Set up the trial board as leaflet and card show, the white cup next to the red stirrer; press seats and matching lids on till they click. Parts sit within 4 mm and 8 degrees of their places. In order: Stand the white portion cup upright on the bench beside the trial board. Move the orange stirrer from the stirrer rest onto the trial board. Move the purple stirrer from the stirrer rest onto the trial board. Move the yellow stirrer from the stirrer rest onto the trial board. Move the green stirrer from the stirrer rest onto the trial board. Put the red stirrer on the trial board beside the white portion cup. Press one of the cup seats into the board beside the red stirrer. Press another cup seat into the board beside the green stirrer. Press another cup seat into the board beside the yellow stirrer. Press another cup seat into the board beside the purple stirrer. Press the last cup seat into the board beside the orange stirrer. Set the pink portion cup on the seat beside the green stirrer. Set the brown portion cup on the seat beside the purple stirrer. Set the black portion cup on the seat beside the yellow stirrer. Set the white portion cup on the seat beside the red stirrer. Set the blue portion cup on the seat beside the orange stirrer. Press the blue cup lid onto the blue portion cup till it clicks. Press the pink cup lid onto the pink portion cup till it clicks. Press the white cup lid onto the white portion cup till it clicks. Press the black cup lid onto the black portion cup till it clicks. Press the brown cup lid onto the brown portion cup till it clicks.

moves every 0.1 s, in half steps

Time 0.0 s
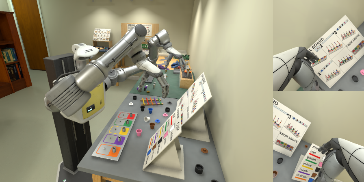C522 R516563414500600500589499454104t509490633i525612635m507613635r489613631e444544361 L564564512501600500411501546104t509510633i525388635m506387635r489387631e528574587

R496498498 L496498500
hold
Lr499511501
L498498498r499545493
R498500500 Li501500500r500563468
Lr501553444
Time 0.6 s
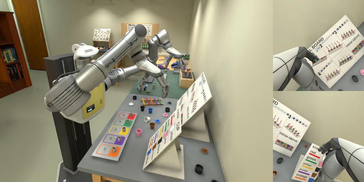C522 R516563414500600500589500454104t509490633i525612635m507613635r489613631e444544361 L564564512501600500411500546104t509510633i525388635m506387635r487445611e528574587

Lr502524450
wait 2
Lr500500498
hold
Rr500489501
Rr499455493
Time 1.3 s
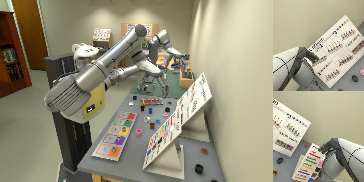C522 R516563414500600500589500454104t509490633i525612635m507613635r489613631e444544361 L564564512501600500411500546104t509510633i526388635m506387635r489457572e528574587

Ri501500500r499437468
Rr500447443
Rr500476450
Rr501496473
hold
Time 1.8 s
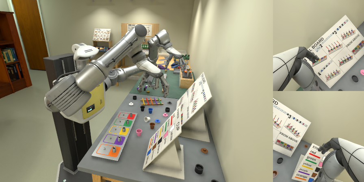C522 R516563414500600500589500454104t509490633i526612635m507613635r488543575e444544361 L564564512501600500411500546104t509510633i526388635m506387635r489457572e528574587

Rt500502501i500499500 Lt500498501i500501500
R496488500t501506501i500496501m500496500e496492502 L496488500t501494501i500504501m500504500e500490498
R496474500t501509501i500493500m500493500e488474509 L496474498t501491501i500507501m500507500e494472500
R496472500t502510500i500491500m500490500e488472509 L494470498t502490500i500510500m500510500e494470500
R496484500i500490500m500490500 Li500511500m500511500
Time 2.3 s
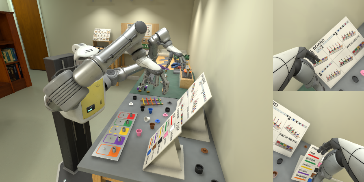C522 R516560414500600500589500454090t510499635i526604636m506606635r489543572e442540362 L564561512501600501411500545090t510501635i526396636m506394635r489457572e527570588

Ri500490500m500489500 Li500509499m500511500
Rt500502499i500489500m500489500 Lt500498499i500509500m500511500
Rt501505500i500489500m500489500 Lt501495500i500510500m500510500
Rt501509500i500490500m500489500 L496496500t501491500i500511500m500511500
Rt502511500i500495500m500495500 Lt502489500i500505500m500505500
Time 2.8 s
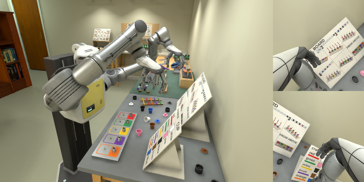C522 R516559414500600500589500454064t511507634i526587636m506588635r489543572e442540363 L564560512501600500411500546064t511493634i526412636m506412635r489457572e527570588

R494496498t502511500i500495500m500495500 L494494500t502489500i500504500m500505500
Rt500504500 L494494500t500496500i500503500
R494498498t501517498i499488499m500489498r501500497 Lt501484498i499512499m500511498r500499497
Rt500501500i500499500m500499500r501500500 Lt500499500i500502500m500502500r500499500
Rt499500500m501500500 Lt499500500i500499500
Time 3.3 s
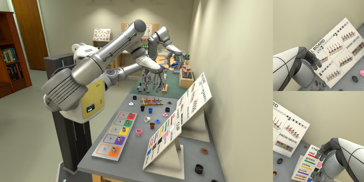C522 R516559414500600500589500454038t514524633i525577635m506578634r489543570e441540362 L564560513501600500411500546038t514477633i525422635m506422634r489456570e526569588

Rt499495501m500504501r500500501 Lt499504501
R498494498i500502500 L496494498i500498500
R496484498m500501500e500488500 L496482498e502486496
R496468500e500472500 L496468498e502470498
R496454500e502458500 L496454500e502458496
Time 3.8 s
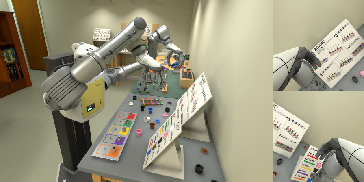C522 R516556414500600500589500454048t513519634i525582636m507582635r490543571e441537363 L564557512501600500411500546047t513481634i525418635m506418635r489456572e526566588

R496444500e502454502 L496444500e504454494
R496446498e502454502 L498444498e506454492
R498452498e502458500 L498452498e504456494
R498456498e502460500 L496456498e502458498
R498456500e502460500 L496456500e502460498
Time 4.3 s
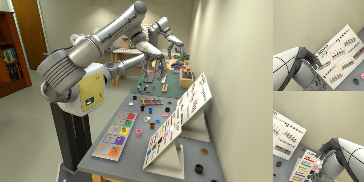C522 R516543414500600500589500454048t513519634i525582636m507582635r490543571e441525363 L564544512501600500411500546047t513481634i525418635m506418635r489456572e527554587

R496456500e502460500 L496454500e504460496
R496456500e502460500 L496454500e504460496
R496458498e502460500 L496456498e502460498
R496456498e502460500 L496456498e502460498
R496456498e502460500 L498456498e502460498
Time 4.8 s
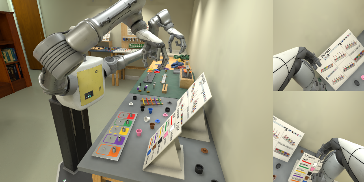C522 R516532414500600500589500454048t513519634i525582636m507582635r490543571e441514363 L563533512501600500411500546047t513481634i525418635m506418635r489456572e527543587

R496460500e504462498 L498460500e502462498
R498472500e504468496 L496470500e500468504
R498486500 Le500482502
hold
L498498498
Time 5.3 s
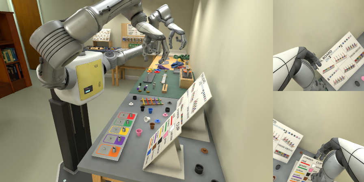C522 R516527414500600500589499454048t513519634i525582636m507582635r490543571e441507362 L563528513501600501411500546047t513481634i525418635m506418635r489456572e526537588

hold
hold
hold
B497495503
R496498498 B490485510
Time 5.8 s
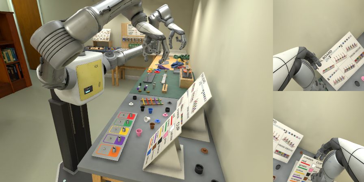C522 R516527414500600499589500455048t513519634i525582636m507582635r490543571e441507362 L563528513500600500411500545047t513481634i525418635m506418635r489456572e526537588

B482474518
B475463525
B470454530
B466448534
B465445536
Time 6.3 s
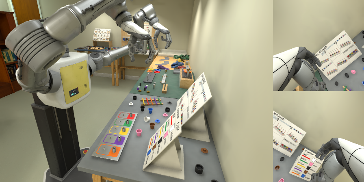C522 R500526412501600500593499464048t513519634i525582636m507582635r490543571e432507354 L537527515501600501407501536047t513481634i525418635m506418635r489456572e497537587

B465445537
B466447536
B469453532
B473460527
B480470520
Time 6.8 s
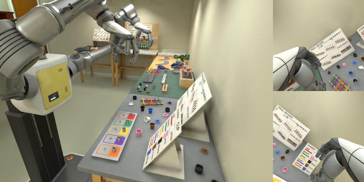C522 R484526409501600500597499474048t513519634i525582636m507582635r490543571e423507344 L509527515501600501403501525047t513481634i525418635m506418635r489456572e459537582

B487481512
hold
hold
hold
hold
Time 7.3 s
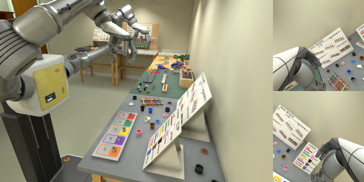C522 R483527409500600500597500476048t513519634i525582636m507582635r490543571e422507341 L507528516500600500403500524047t513481634i525418635m506418635r489456572e452537580

hold
hold
hold
hold
hold
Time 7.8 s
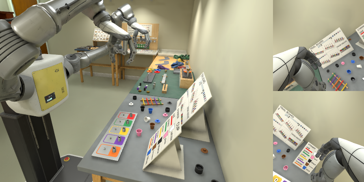C522 R482527409500600500597500476048t513519634i525582636m507582635r490543571e421507341 L506527515501600501403500524047t513481634i525418635m506418635r489456572e452537580

hold
R481500473506502502500e473496477
R465500443510506506500e450500452
R450496414516510507500e433514431
R444496400520512509500e429526427
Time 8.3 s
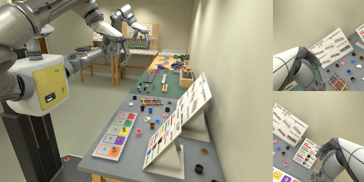C522 R477527400498600506596504472048t513519634i525582636m507582635r490543571e413507333 L506527516501600500403500524047t513481634i525418635m506418635r489456572e452537580

R443496394522512509500
R447496392523512511500
R447500390521512511500
R445506390523512511500
R445526398523514511500
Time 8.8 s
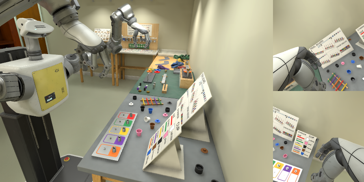C522 R462527370491595528591519464048t513519634i525582636m507582635r490543571e390517315 L506527515500600500403500524047t513481634i525418635m506418635r489456572e452537580

R450550406525514511500
R459578424524514509500
R467594439522512507500
R470604447522512507500
R472606449522512507500
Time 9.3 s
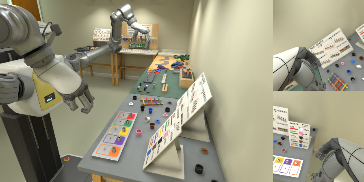C522 R452549354489587549585534459048t513519634i525582636m507582635r490543571e364527306 L506527515500600500403500524047t513481634i525418635m506418635r489456572e452537580

R472604447522512507500
R472602449522512507500
R474602449522512507500
R476602451520512507500
R478584461516512505500
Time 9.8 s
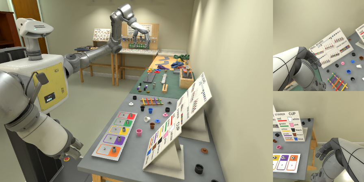C522 R447572342489576564579546459048t513519634i525582636m507582635r490543571e346529307 L506527515501600501403500524047t513481634i525418635m506418635r489456572e452537580

R483560473512508503500
R489530488
hold
R498500502
hold
hold
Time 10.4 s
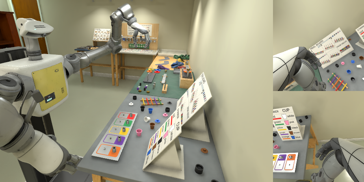C522 R445581339490572569576550459048t513519634i525582636m507582635r490543571e343529307 L506527515501600501403500524047t513481634i525418635m506418635r489456572e452537580

hold
hold
R500498504
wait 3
L500498500
L508496494498500496500
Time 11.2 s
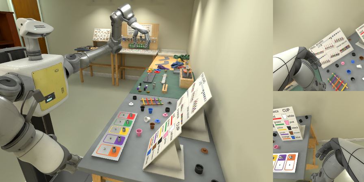C522 R445581339490572568576550459048t513519634i525582636m507582635r490543571e343529307 L506527515501600501403500524047t513481634i525418635m506418635r489456572e452537580

R498498502 L525492481494500492500e510496490
L544486464489502486500e515494483
L564478447487504481500e523492475
L581470432485504473500e529490467
R498498500 L595462420484506465500e530486463
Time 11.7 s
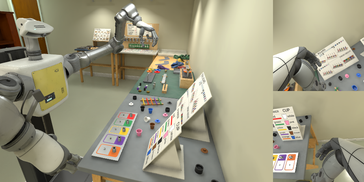C522 R445581339490572568576550459048t513519634i525582636m507582635r490543571e343529307 L520523504513599492404515525047t513481634i525418635m506418635r489456572e457535575

L602452407484508457500e532482457
L604442397488512448500e534480450
L601432385491516440500e533472442
L590426372499522432500e531468439
L572422361507528428500e527462435
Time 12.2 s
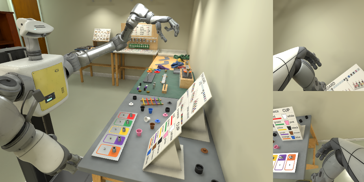C522 R445581339490572568576550459048t513519634i525582636m507582635r490543571e343529307 L548507476552583481424555534047t513481634i525418635m506418635r489456572e465527561

L549426352517534425500e525458429
L523434345527542423500e521456427
L497452340537548424500e515454427
L475476341545550428500e509450426
L459504350555552433500e503450428
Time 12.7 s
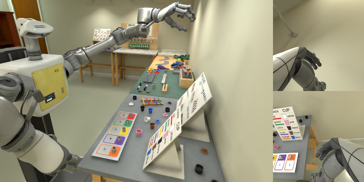C522 R445581339490572568576550459048t513519634i525582636m507582635r490543571e343529307 L554491436585545473485570569047t513481634i525418635m506418635r489456572e469513543

L452532368563552441500e497452430
L451556394568548451500e493454436
L456572422570544459500e489456440
L464578452569538467500e486458447
L475578479565530475500e484460451
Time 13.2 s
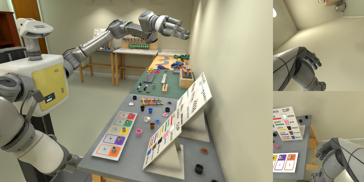C522 R445581339490572569576550459048t513519634i525582636m507582635r490543571e343529307 L543505409587528459538515591047t513481634i525418635m506418635r489456572e466501528

L484568499557520481500e484466459
L492554508548514488500e486472465
L497540514538510492500e491480470
L497524512524506497500
L498510508512502499500
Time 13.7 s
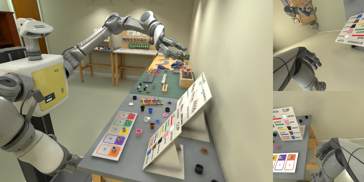C522 R445581339490572569576550459048t513519634i525582636m507582635r490543571e343529307 L541519410585534460549476584047t513481634i525418635m506418635r489456572e462494522

hold
hold
hold
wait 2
L498498506
hold
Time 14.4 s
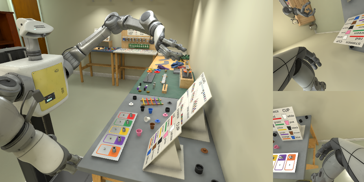C522 R445581339490572569576550459048t513519634i525582636m507582635r490543571e343529307 L541519411585535461549474583047t513481634i525418635m506418635r489456572e462493521

hold
L498498504
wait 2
L496506502502502500500
L490532498512508499500
L482574493528518499500
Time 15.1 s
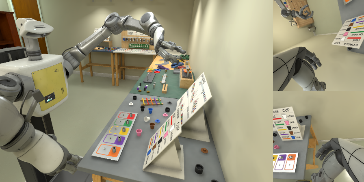C522 R445581339490572568576550459048t513519634i525582636m507582635r490543571e343529307 L540524410584537460552470580047t513481634i525418635m506418635r489456572e463494521

L470620491546528498500e522524461
L458664500564540499500e530536451
L449696518578550503500e531542439
L442714547592556506500e533550428
L441716577601558510500e533558422
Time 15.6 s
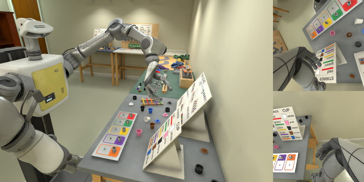C522 R445581339490572568576550459048t513519634i525582636m507582635r490543571e343529307 L528571415566564461574436521047t513481634i525418635m506418635r489456572e469502509

L445700605607558511500e530566419
L452674626609556515500e526570417
L460636634609550517500e522574419
L470596627603542517500e517572421
L479562611591534516500e513568429
